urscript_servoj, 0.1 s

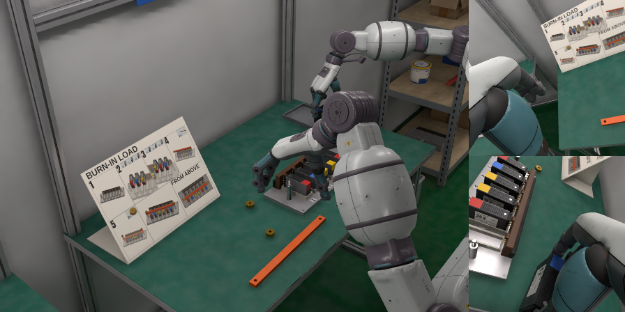R joints 128 74 -95 98 108 -68 -36, 692 -443 154, -7 -12 -99, 55 82 -14, 59, tips 22 4 153, 21 111 155, 9 55 78. L joints 92 71 -14 119 81 -109 34, 566 438 418, 0 0 -100, -100 0 0, 119, tips 21 14 152, 30 -130 154, 6 -130 154. Torso joints 401. Base. Camera 289 1453 1176, 32 -78 -54, -93 -36 -3
servoj([2.2334, 1.2979, -1.6587, 1.7028, 1.8921, -1.1884, -0.6284]) # right
rq_move(129) # right
set_thumb([0.022, 0.004, 0.153]) # right
set_index([0.021, 0.111, 0.155]) # right
set_middle([0.009, 0.055, 0.078]) # right
servoj([1.6125, 1.2406, -0.2399, 2.0726, 1.4082, -1.9062, 0.5865]) # left
rq_move(0) # left
set_thumb([0.021, 0.014, 0.152]) # left
set_index([0.030, -0.130, 0.154]) # left
set_middle([0.006, -0.130, 0.154]) # left
set_torso([0.401])
set_base([0.000, 0.000, 0.0000])

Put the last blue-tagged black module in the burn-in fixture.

servoj([2.2070, 1.2513, -1.6253, 1.6775, 2.0007, -1.3193, -0.9359]) # right
rq_move(161) # right
set_thumb([0.021, 0.022, 0.154]) # right
set_index([0.022, 0.093, 0.155]) # right
servoj([1.6086, 1.2422, -0.2386, 2.0733, 1.4086, -1.9037, 0.5863]) # left
set_base([0.000, 0.000, -0.0003])
